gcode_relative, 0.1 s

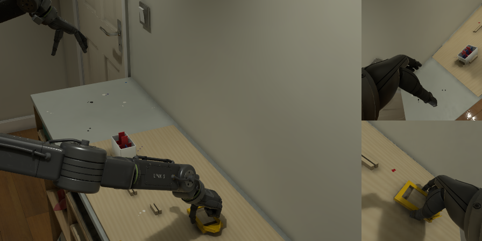R 680 -188 892, -2 10 -99, 99 13 0, 38, tips 13 5 105, 13 73 106, 5 36 62, -8 34 55, -18 33 50. L 420 384 1184, 0 0 -100, -100 0 0, 81, tips 13 10 103, 18 -89 104, 3 -90 105, -11 -90 102, -24 -88 86. Base. Camera 274 -1188 1767, 28 83 -48, 95 -31 1

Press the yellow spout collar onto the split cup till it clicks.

T1 G91 G1 X0.1 Y0.1 Z0.6 A0.0 B0.0 C0.0 S21.5
T1 M100 (thumb) 0.0 2.8 -0.5
T1 M100 (index) 0.0 -2.9 -0.5
T1 M100 (little) 0.3 0.0 -0.9
